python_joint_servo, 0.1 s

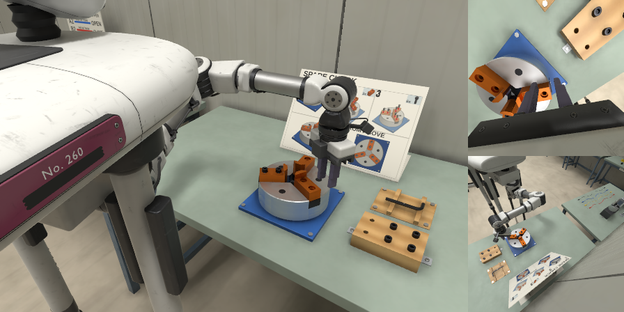R joints -5 109 86 106 71 89 -56, 544 -365 985, 0 0 -100, -71 -71 0, 32. Torso joints 608. Base. Camera -150 -406 1463, 79 33 -52, 36 -93 -4
arm.servo_j([-0.085, 1.896, 1.502, 1.846, 1.237, 1.550, -0.982])
arm.gripper.move(0.032)
torso.move(0.608)
base.move(0.000, 0.000, 0.000)

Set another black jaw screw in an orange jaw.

arm.servo_j([0.065, 1.891, 1.580, 1.728, 1.260, 1.513, -1.153])
